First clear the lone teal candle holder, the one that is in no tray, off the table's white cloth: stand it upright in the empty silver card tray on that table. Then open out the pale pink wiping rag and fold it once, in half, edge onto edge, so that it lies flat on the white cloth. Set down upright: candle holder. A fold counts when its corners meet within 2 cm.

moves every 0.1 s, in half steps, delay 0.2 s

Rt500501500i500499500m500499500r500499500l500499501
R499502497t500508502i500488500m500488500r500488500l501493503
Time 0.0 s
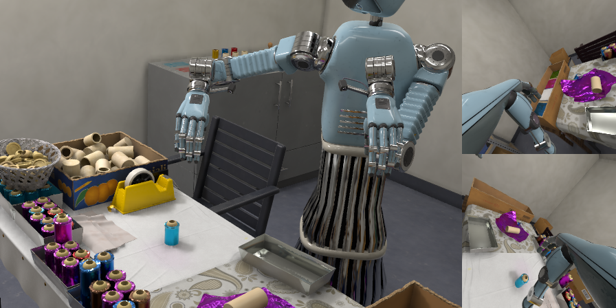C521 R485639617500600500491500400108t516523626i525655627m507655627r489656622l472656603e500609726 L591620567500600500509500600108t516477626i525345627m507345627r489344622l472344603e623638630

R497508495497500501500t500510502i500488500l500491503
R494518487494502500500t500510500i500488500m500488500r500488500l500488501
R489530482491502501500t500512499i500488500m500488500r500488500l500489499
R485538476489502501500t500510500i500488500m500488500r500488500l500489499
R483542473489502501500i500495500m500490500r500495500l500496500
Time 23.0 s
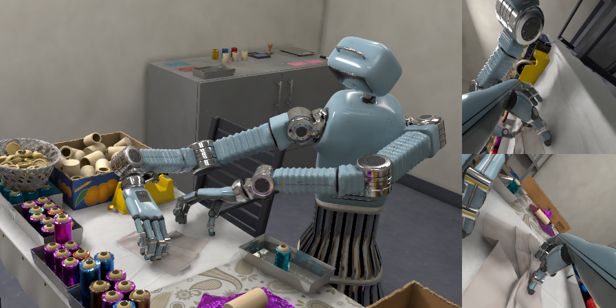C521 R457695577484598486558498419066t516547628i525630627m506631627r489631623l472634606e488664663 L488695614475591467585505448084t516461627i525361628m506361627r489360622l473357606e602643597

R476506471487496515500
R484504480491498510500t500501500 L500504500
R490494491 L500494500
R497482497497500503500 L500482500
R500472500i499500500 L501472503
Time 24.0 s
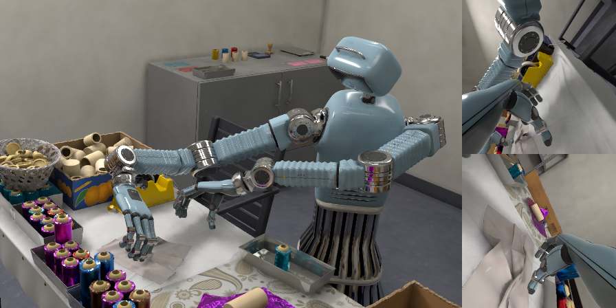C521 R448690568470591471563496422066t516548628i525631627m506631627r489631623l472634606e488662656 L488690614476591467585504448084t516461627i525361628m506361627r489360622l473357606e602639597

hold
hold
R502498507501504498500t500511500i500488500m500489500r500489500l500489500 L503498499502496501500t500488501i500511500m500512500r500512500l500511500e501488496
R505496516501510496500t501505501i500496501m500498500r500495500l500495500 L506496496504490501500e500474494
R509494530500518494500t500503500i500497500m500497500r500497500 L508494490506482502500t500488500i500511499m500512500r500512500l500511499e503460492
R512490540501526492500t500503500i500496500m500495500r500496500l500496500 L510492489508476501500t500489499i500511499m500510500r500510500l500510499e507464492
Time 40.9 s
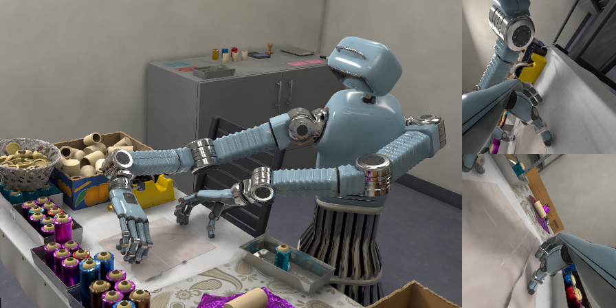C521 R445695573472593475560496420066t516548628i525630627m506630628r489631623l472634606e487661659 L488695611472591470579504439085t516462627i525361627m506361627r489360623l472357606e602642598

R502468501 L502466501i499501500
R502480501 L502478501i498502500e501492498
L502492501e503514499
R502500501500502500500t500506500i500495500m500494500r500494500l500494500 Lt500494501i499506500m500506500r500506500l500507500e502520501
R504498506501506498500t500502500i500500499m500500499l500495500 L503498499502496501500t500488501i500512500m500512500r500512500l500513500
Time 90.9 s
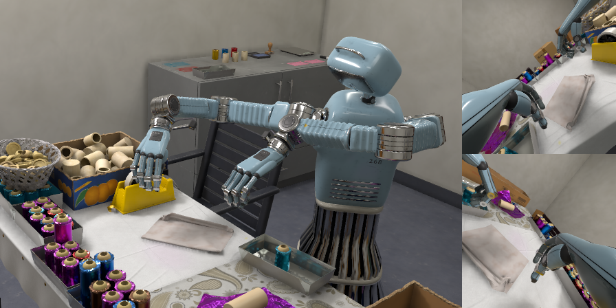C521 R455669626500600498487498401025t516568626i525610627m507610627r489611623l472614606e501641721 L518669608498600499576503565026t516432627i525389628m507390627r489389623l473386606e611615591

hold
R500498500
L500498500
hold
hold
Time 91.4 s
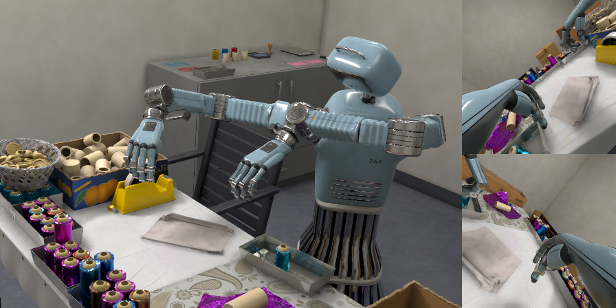C521 R451663626500600498487498401025t516568626i525610627m507610627r489611623l472614606e499639719 L521664606498600499576502565026t516432627i525389628m507390627r489389623l473386606e615612589

hold
hold
L502500501
hold
hold
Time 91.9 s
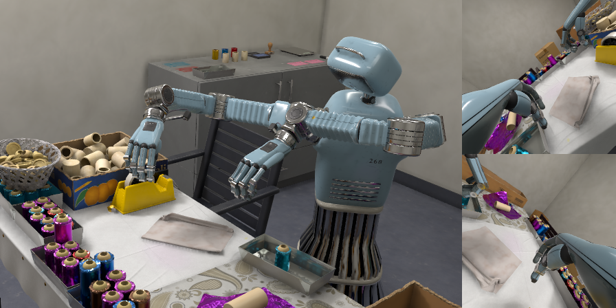C521 R451663626499600499487498401025t516568626i525610627m507610627r489611623l472614606e499639719 L521663606498600499576502565026t516432627i525389628m507390627r489389623l473386606e615611589

hold
hold
hold
hold
hold
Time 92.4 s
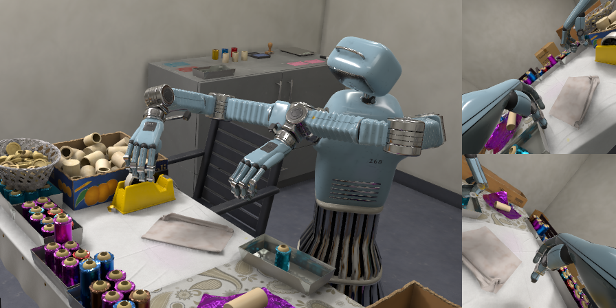C521 R451663626500600499487498401025t516568626i525610627m507610627r489611623l472614606e499639719 L521664606498600499576502565026t516432627i525389628m507390627r489389623l473386606e615612589

done
